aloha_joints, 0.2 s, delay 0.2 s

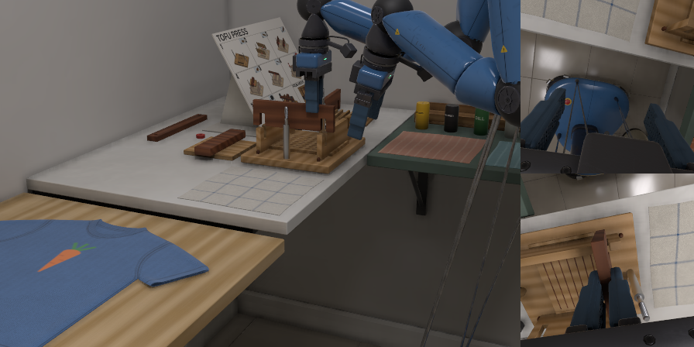R joints -20 14 98 0 -112 20, 484 -67 140, -1 0 -100, -1 100 0, 11. L joints -31 -21 135 0 -97 33, 318 77 155, 26 -14 -96, 3 -99 16, 94. Torso joints 789. Base. Camera -119 1388 506, 43 -85 -32, -89 -45 -1
[-0.533, -0.367, 2.363, -0.007, -1.697, 0.579, 1.00, -0.350, 0.243, 1.709, 0.007, -1.957, 0.341, 0.12, 0.789, 0.000, 0.000, 0.000]

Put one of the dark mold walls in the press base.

[-0.534, -0.367, 2.363, -0.008, -1.697, 0.580, 1.00, -0.349, 0.226, 1.666, 0.009, -1.898, 0.340, 0.00, 0.789, 0.000, 0.000, 0.000]
